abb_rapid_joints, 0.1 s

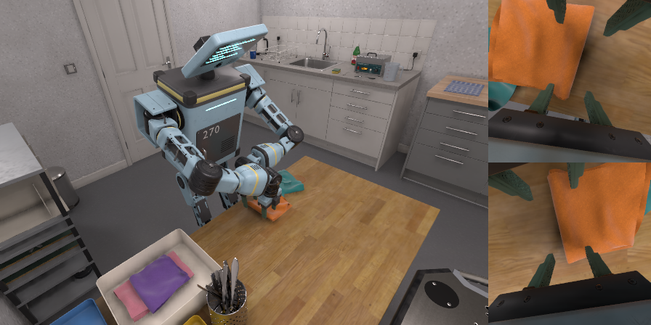R joints 86 10 -109 87 79 -65 -99, 382 8 797, -9 6 -99, -1 100 6, 58. L joints 66 13 -97 109 48 -93 100, 268 4 795, 6 7 -100, 1 -100 -7, 58. Torso joints 493. Base. Camera 957 -693 1651, -60 59 -54, 72 70 -4
T_ROB_R: MoveAbsJ [86.4,9.7,-109.4,87.1,79.0,-64.9,-99.3], vmax, fine, tool0;
T_ROB_R: g_MoveTo 58.2;
T_ROB_L: MoveAbsJ [65.8,12.8,-97.4,109.2,47.7,-92.8,99.9], vmax, fine, tool0;
T_ROB_L: g_MoveTo 58.3;
Set_torso [493.1];
Set_base [0.0,0.0,0.0];

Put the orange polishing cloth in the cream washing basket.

T_ROB_R: MoveAbsJ [85.2,9.1,-109.7,85.2,78.5,-64.2,-100.1], vmax, fine, tool0;
T_ROB_L: MoveAbsJ [65.1,13.4,-98.0,108.4,46.7,-91.5,99.2], vmax, fine, tool0;
